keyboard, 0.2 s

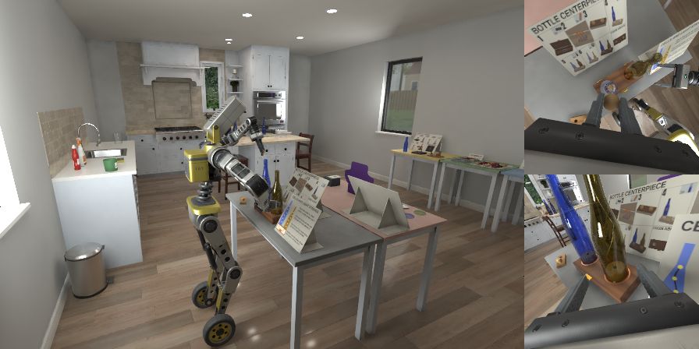R 60 613 1578, 28 29 91, 96 0 -30, 85. L 0 329 1853, 35 93 -13, -34 0 -94, 26. Base. Camera 777, 0 26 96, 100 0 0

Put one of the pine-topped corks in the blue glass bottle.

L> d9 f5 s3 x26
